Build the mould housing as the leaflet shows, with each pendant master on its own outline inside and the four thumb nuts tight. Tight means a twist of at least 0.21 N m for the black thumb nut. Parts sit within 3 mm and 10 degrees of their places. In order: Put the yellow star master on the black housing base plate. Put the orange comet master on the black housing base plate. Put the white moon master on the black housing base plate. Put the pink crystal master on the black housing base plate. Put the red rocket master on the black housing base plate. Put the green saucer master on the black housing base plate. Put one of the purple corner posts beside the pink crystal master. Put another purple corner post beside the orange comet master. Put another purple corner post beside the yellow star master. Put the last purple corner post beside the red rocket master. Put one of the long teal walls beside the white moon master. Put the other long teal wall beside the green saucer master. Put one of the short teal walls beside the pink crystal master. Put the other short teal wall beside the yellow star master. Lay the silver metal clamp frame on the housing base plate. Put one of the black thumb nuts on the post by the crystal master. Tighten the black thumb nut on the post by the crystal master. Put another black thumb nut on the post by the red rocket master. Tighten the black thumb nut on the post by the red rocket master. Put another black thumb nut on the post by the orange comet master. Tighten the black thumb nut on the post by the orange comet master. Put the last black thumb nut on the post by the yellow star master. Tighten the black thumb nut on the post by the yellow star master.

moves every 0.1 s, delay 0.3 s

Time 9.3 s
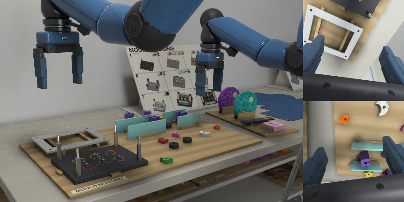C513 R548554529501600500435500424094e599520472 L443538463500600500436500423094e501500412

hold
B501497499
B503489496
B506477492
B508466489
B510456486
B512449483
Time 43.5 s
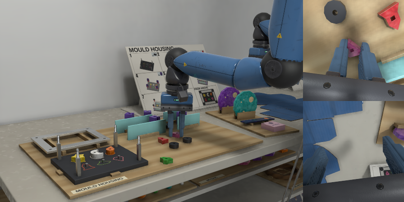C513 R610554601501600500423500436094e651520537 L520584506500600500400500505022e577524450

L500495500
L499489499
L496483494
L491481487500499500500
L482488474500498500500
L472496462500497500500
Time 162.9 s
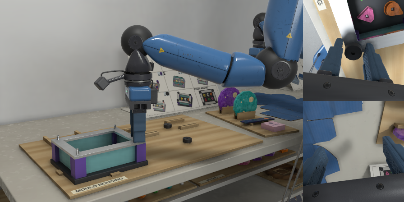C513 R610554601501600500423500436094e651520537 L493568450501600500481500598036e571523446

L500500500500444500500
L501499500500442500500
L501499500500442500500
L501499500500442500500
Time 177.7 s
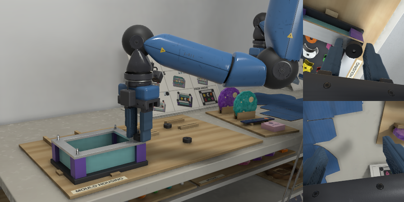C513 R610554601501600500423500436094e651520537 L494568450500600500582500443036e572523446

L500500499500442500500
L500500499500442500500
L500499500500442500500
L500499500500446500464
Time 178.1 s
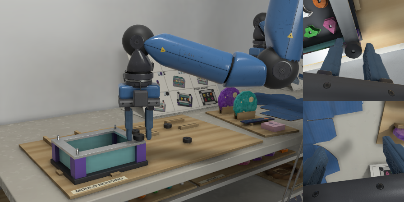C513 R610554601501600500423500436094e651520537 L494568450500600500596500527036e572523446

L500500500500467500500
L500500500500488500500
hold
hold
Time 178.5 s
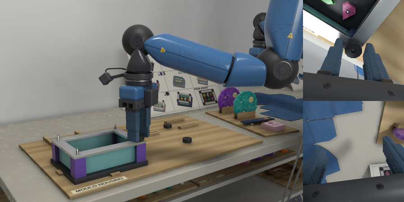C513 R610554601501600500423500436094e651520537 L493568450500600500542500591036e572523446

hold
hold
hold
L500500500500525500500
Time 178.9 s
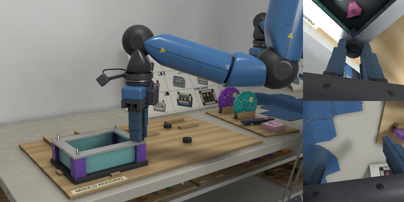C513 R610554601501600500423500436094e651520537 L493568450500600500532500595026e572523446

L500500500500550500500
L500500500500557500500
L500500500500558500500
L500500499500558500500
L500500499500558500500
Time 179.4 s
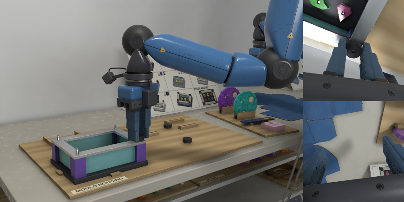C513 R610554601501600500423500436094e651520537 L493568450500600500572500569026e572523446

L500500499500558500500
L500500500500558500500
L499500500500558500500
L499500500500558500500
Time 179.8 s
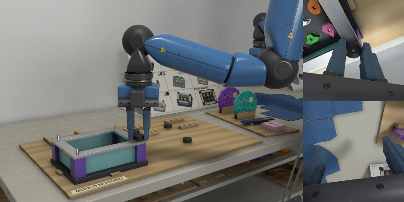C513 R610555601501600500423500436094e651520537 L494568450500600500599500488026e572523446

L499500500500558500500
L499500500500559500500
L499500500500558500500
L499501500500558500500
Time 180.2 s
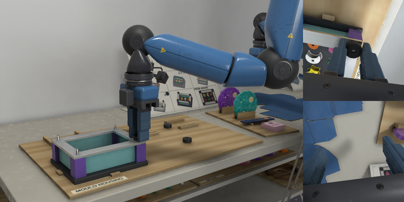C513 R610554601501600500423500436094e651520537 L494568450500600500554500416026e572523446

L499500500500558500500
L499500501500558500500
L499500501500558500500
L499500501500558500500
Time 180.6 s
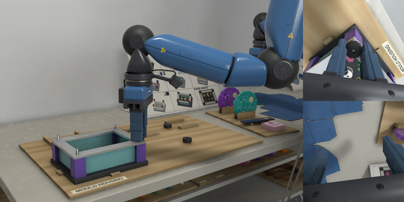C513 R610554601501600500423500436094e651520537 L493568450500600500468500405026e572523446

L499500501500558500500
L500500501500559500500
L500500501500558500500
L500501500500558500500
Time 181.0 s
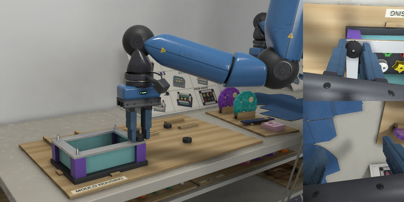C513 R610554601501600500423500436094e651520537 L493568450500600500407500464026e572523446

L500501500500559500500
L500501500500558499500
L500501500500558499500
L500501500500554500514
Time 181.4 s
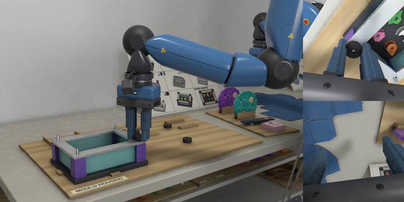C513 R610554601501600500423500436094e651520537 L493568450500600500413500550026e572523446

L500501500500533500510
L500500500500512500500
hold
L500500500500496500500
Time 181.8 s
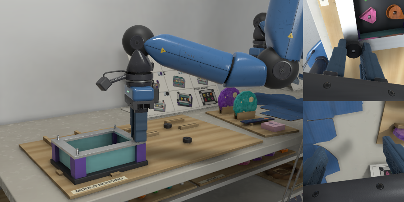C513 R610554601501600500423500436094e651520537 L493568451500600500476500597026e572523446

L501500500500478500500
L501500500500459500500
L500499500500450500500
L500499500500448500500
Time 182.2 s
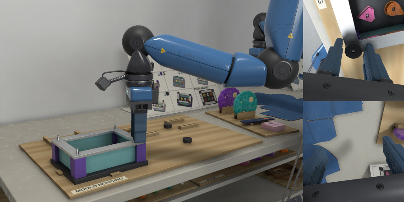C513 R610554601501600500423500436094e651520537 L493568451500600500474500597036e572523446

L500499500500448500500
L500500500500449500500
L500500500500449500500
L500500500500449500500
